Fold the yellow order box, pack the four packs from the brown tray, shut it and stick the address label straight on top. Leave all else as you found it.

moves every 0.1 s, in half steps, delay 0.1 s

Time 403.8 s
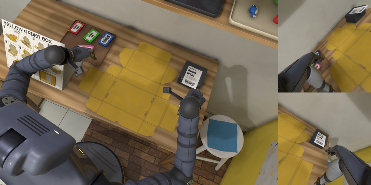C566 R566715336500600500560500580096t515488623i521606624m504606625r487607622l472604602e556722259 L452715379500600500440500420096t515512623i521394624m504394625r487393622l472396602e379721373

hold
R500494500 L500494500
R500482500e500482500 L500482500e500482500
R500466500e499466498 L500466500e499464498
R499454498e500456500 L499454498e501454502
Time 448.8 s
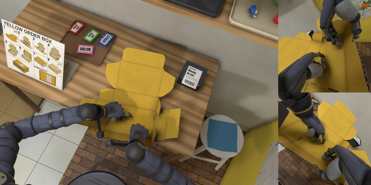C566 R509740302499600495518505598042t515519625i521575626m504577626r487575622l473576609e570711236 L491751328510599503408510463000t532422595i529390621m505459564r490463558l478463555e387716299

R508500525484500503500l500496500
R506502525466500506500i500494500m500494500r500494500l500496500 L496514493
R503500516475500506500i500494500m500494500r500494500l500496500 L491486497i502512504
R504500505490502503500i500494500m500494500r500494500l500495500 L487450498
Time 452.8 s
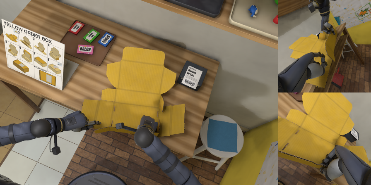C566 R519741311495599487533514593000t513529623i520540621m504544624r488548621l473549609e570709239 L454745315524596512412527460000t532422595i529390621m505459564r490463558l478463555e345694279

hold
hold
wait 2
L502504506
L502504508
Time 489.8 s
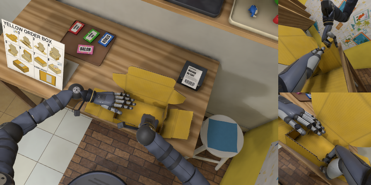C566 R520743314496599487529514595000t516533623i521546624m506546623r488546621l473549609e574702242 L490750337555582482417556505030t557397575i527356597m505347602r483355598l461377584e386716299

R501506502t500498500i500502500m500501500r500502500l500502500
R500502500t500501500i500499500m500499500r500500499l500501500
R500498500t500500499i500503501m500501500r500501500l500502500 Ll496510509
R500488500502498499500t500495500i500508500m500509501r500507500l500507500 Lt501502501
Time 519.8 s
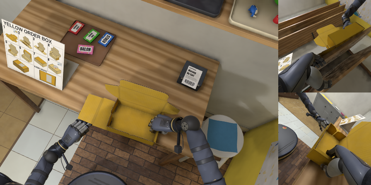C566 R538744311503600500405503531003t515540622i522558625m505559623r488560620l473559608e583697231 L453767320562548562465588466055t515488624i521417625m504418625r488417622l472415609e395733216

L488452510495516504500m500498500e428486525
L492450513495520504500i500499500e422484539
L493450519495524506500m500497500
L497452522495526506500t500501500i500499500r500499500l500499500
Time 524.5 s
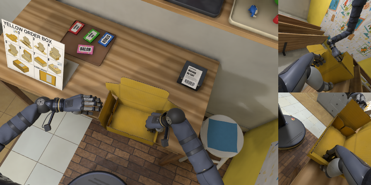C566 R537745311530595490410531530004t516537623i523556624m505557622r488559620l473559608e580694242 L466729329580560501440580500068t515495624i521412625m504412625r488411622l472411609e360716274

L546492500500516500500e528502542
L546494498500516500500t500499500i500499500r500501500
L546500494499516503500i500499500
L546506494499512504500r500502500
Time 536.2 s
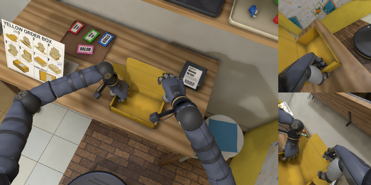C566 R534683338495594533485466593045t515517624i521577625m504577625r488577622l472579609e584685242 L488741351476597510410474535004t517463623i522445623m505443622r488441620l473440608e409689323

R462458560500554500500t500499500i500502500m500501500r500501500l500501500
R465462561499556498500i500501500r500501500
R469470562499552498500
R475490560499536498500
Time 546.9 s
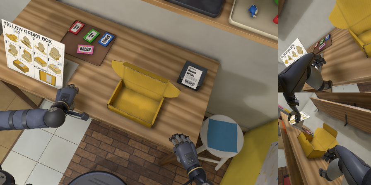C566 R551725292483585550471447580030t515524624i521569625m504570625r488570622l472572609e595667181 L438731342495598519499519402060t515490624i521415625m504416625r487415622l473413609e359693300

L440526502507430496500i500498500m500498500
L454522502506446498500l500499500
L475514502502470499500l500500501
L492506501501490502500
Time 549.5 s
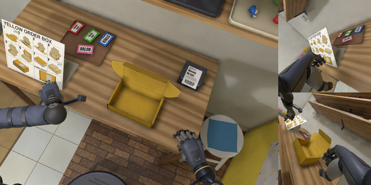C566 R551705292483585550471447580030t515524624i521569625m504570625r488570622l472572609e595647180 L426716342489597521545524414065t515494624i521413625m504413625r487413622l473411609e363681298

R500458500e500458500 L500458500e500458500
R500458500e500458500 L500458500e500458500
R500458500e500458500 L500458500e500458500
R500458500e500458500 L500460500e500458500
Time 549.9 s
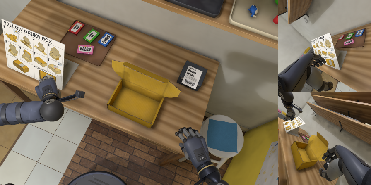C566 R551695292483585550471447580030t515524624i521569625m504570625r488570622l472572609e595638180 L426706343489597521545524414065t515494624i521413625m504413625r487413622l473411609e363672298

R500458500e500458500 L500458500e500458500
R500460500e501460502 L500460500e499458498
R500458500e501458502 L500458500e499458498
R500456500e500456500 L500456500e500456500
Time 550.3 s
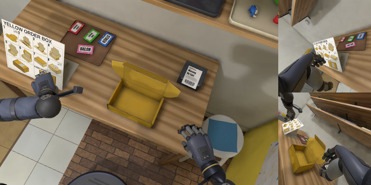C566 R551686292483585550471447580030t515524624i521569625m504570625r488570622l472572609e595628180 L426697343489597521545524414065t515494624i521413625m504413625r487413622l473411609e363662298

R500458500e500458500 L500456500e500456500
R500464500e501462502 L500462500e499458498
R500472500e501468502 L500472500e499464498
R500482500 L500484500e499478498
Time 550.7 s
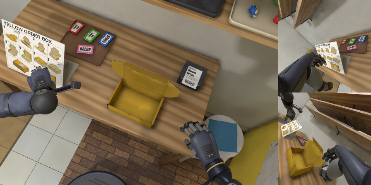C566 R551677292483585550471447580030t515524624i521569625m504570625r488570622l472572609e595619180 L426688343489597521545524414065t515494624i521413625m504413625r487413622l473411609e363653298

Le497492499
hold
hold
hold
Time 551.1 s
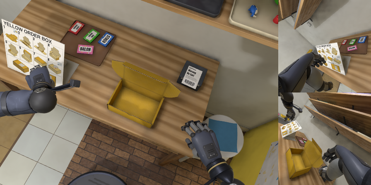C566 R551675292483585550472447580030t515524624i521569625m504570625r488570622l472572609e595617181 L426686343489597521545524414065t515494624i521413625m504413625r487412622l473411609e363650298

B501500499
B507500496
B518500491
B529500485
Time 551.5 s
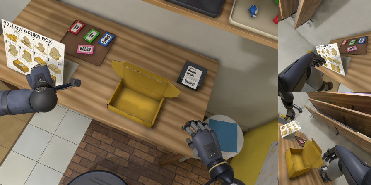C566 R552674292483585551472447580030t515524624i521569625m504570625r488570622l472572609e595617181 L427685344489597522545524414065t515494624i521413625m504413625r487413622l473411609e364650299

B540499480
B549499475
B556498473
R503500501 L503500501 B561498470
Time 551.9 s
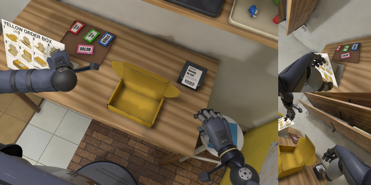C566 R565675304486585551477447582030t515524624i521569625m504570625r488570622l472572609e600617189 L443686364490597522539524411065t515494624i521413625m504413625r487412622l473411609e375650319

B564498470
B564498471
B562498472
B557498474
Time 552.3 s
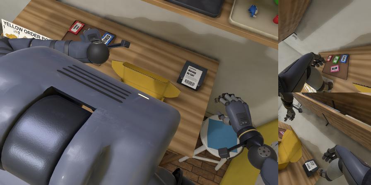C566 R586675319491585552485447583030t515524624i521569625m504570625r488570622l472572609e609616201 L470686390492597523531524408065t515494624i521413625m504413625r487412622l473411609e398650352

B551499477
B543499481
B533499485
B521500490
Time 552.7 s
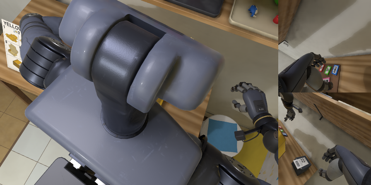C566 R602675330495585553491447584030t515524624i521569625m504570625r488570622l472572609e618616210 L492686408494597523524524406065t515494624i521413625m504413625r487412622l473411609e418650377

R495496496 B510500497
hold
hold
hold
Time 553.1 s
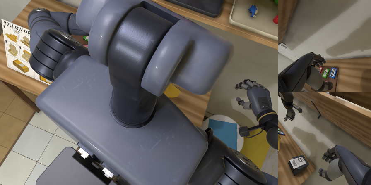C566 R605675331495585553492447584030t515524624i521569625m504570625r488570622l472572609e620616213 L495686411494597523523524406065t515494624i521413625m504413625r487412622l473411609e424650383

hold
hold
L474526526496486498500i500499500m500499500r500499500
L443552549492472495500t500501500m500498500l500498499
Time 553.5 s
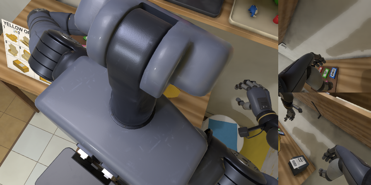C566 R605675331495585553492447584030t515524624i521569625m504570625r488570622l472572609e620616213 L495687412494597523524524406065t515494624i521413625m504413625r487412622l473411609e424650383

L429562560491468494500i500499500r500499500
L429562565491470494500i500499500r500499500
L429558565491470494500t500501500l499497499e474484492
L430556562493468493500i500499500m500499500r500499500l499496499e481486495
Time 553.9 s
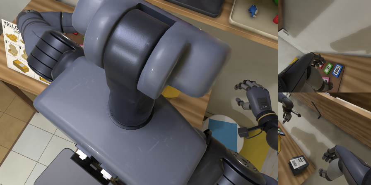C566 R605675331495585553492447584030t515524624i521569625m504570625r488570622l472572609e620616213 L480701425494599514547515413068t515494624i521412625m504412625r487411622l474413610e417648379

L430556557494468494500t500501500r500499500
L431558552492468495500t500501500i500499500r500499500
L432560549491468494500t500501500r500499500
L432562549491470494500t500502500i500499500m500499500r500499500l500499500
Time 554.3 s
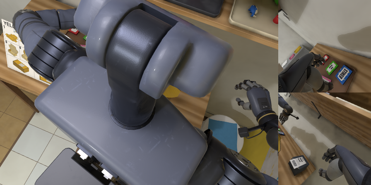C566 R605675331495585553492447584030t515524624i521569625m504570625r488570622l472572609e620616213 L464714437496600507568508427069t515495625i521411625m504411625r487410622l473409609e414647378

L435566554492470495500t500501500
L440568556494472494500t500501500
L464564536496482498500
L486554516
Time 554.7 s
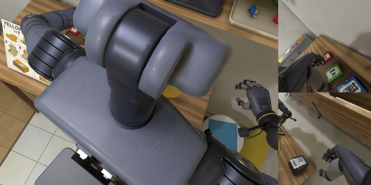C566 R605675331495585553492447584030t515524624i521569625m504570625r488570622l472572609e620616213 L451729449500600500582500443071t515496625i521410625m504410625r487410622l473409609e419652378

L498532504500498500500
L500508500502500499500
L502498499
hold
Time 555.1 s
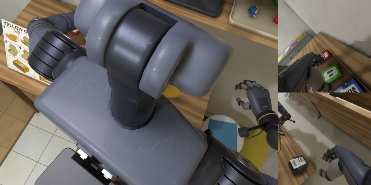C566 R605675331495585553492447584030t515524624i521569625m504570625r488570622l472572609e620616213 L450734450500600500583500444071t515497625i521410625m504410625r487410622l473409609e423655378

L500504500r500501500l499500500
L500522500t500495500i500503500m500502500e511504503
L500538500t500498500i500501500e520512502
L499544503t500494500i500503500r500501500l500499500e523518500
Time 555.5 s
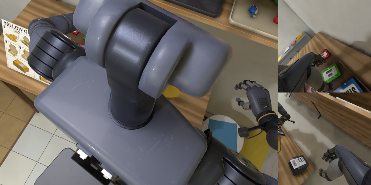C566 R605675331495585553492447584030t515524624i521569625m504570625r488570622l472572609e620616213 L450738450500600500583500444068t515494625i521412625m504411625r487410622l472411609e424656378

L500544500t500501500i500499500
L500532500
L500522500i500499500
L500512500
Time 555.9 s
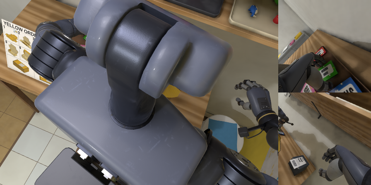C566 R605675331495585553492447584030t515524624i521569625m504570625r488570622l472572609e620616213 L450746450500600500583500444067t515494625i521412625m504412625r487411622l473410609e428660378

hold
hold
Lt500497500i500504500m500504500r500504500l500504500
Lt500489500i500511500m500511500r500511500l500510500
Lt500495500i500503500m500501500r500506500l500505500
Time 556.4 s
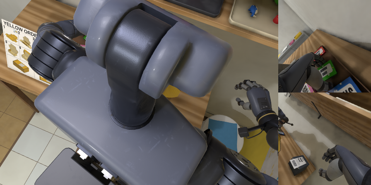C566 R605675331495585553492447584030t515524624i521569625m504570625r488570622l472572609e620616213 L450747450500600500583500444064t515493625i521414625m504414625r487413622l473413609e429660378

Lt500499500i500502500m500502500r500502500
Lt500499500i500501500m500501500r500505500l500505500
Lt501490499i500507500m500505500r500504500l500504500
Lt501482498i499511499m501506499
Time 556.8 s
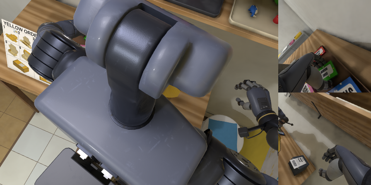C566 R605675331495585553492447584030t515524624i521569625m504570625r488570622l472572609e620616213 L450747450500600500583500444055t515488625i521419625m504418625r487421622l473420609e429660378

Lt501479497i499511499m501506499r500503499l500502500
L499496498r500504499
L499476498t501479496i500514498m500508499l500504500
L500454496t500479496
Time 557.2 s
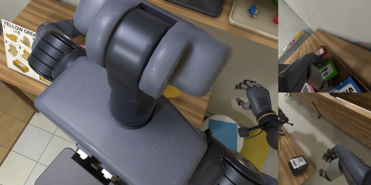C566 R605675331495585553492447584030t515524624i521569625m504570625r488570622l472572609e620616213 L450746450500600500583500444050t516485625i521420626m504421625r487422621l473423609e429660377

L501446490t500480496i500513498m500507499r501503500
L501448486t500481497i500512498m500506499
L503448486t500482497i500511499m500505499
L504452488t499483498i500510499
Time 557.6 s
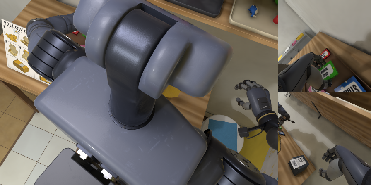C566 R605675331495585553492447584030t515524624i521569625m504570625r488570622l472572609e620616213 L450735447500600500583500444050t516486624i521421625m504421625r488422622l473425609e422656377

L502470492t499484498i500509499
Lt499485498m500504499
Lt500486498i500508499
Lr500502500
L503498493500502500500t500487498
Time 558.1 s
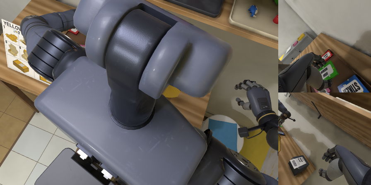C566 R605675331495585553492447584030t515524624i521569625m504570625r488570622l472572609e620616213 L450729446500600500583500444050t515486624i521421625m504421625r488422622l473425609e418653377

L509488454500514500500
L518478414500528500500t500486498e442462482
L521474393500532500500e439452481
L524472389500534500500t500484498
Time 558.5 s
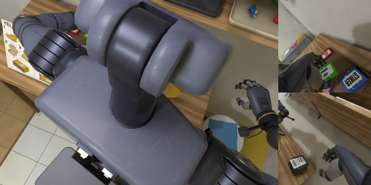C566 R605675331495585553492447584030t515524624i521569625m504570625r488570622l472572609e620616213 L453727437500600500576500435050t515487624i522421625m504421625r488422622l473425609e411649375

L524472389498534501500
L523472392497534499500
L520480391497534499500
L520490391500534500500
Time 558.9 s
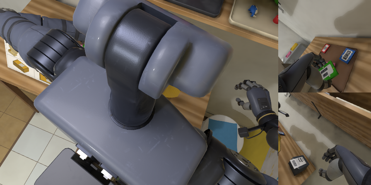C566 R605675331495585553492447584030t515524624i521569625m504570625r488570622l472572609e620616213 L457720412500600500557500418050t515487624i522421625m504421625r488422622l473425609e401639371

L516494389500534500500
L513494387497534499500
L519492390497534499500
L529492395500534500500
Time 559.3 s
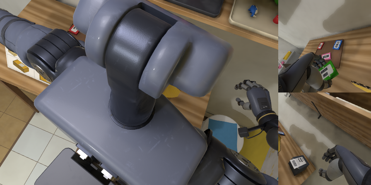C566 R605675331495585553492447584030t515524624i521569625m504570625r488570622l472572609e620616213 L461718388500600500534500406050t515487624i522421625m504421625r488422622l473425609e397636368

L545494397500534500500e511552477
L560496402500534500500e521572473
L576500413500534500500e535586469
L587504423497534499500
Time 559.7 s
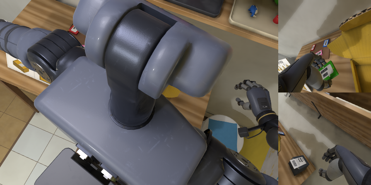C566 R605675331495585553492447584030t515524624i521569625m504570625r488570622l472572609e620616213 L470717365500600501508501400050t515487624i522421625m504421625r488422622l473425609e399646363

L597510440497534499500
L604514455500534500500
L606516466500534500500e578570490
L604522471499532498500e581556497
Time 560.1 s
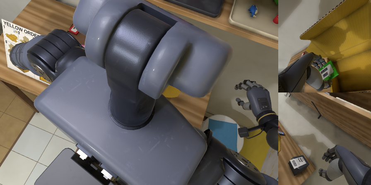C566 R605675331495585553492447584030t515524624i521569625m504570625r488570622l472572609e620616213 L491719351500600500482500402050t515487624i522421625m504421625r488422622l473425609e412666356

L590540475499528498500e570542495
L569562479500522500500e553530491
L537584487500514500500e529518489
L507598493e509510488
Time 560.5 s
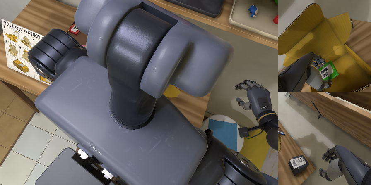C566 R605675331495585553492447584030t515524624i521569625m504570625r488570622l472572609e620616213 L511728345499600500461500408050t515487624i522421625m504421625r488422622l473425609e427676354

L495586496e502508487
L496562498t501489499i499506500m500503500
L497532499t500496500i500502500m500501500r500501500
L498510501t500501500i500499500m500499500r500499500l500499500
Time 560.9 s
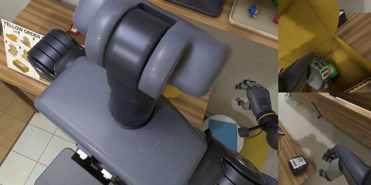C566 R605675331495585553492447584030t515524624i521569625m504570625r488570622l472572609e620616213 L513746344499600500459500409050t515487624i521421626m504421625r488422622l473425609e430679351

Lt500502500i500498500m500498500r500497500l500497500
Lt500503500i500497500m500497500r500496500l500496500
Lt500504500i500496500m500496500r500495500l500495500
Lt500506500i500493500m500493500r500492500l500487500
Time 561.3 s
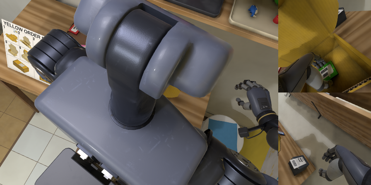C566 R605675331495585553492447584030t515524624i521569625m504570625r488570622l472572609e620616213 L513747344500600500459500409055t515489624i521419626m504419625r487419622l473422609e430679351

Li500495500
Lt500502500
hold
hold
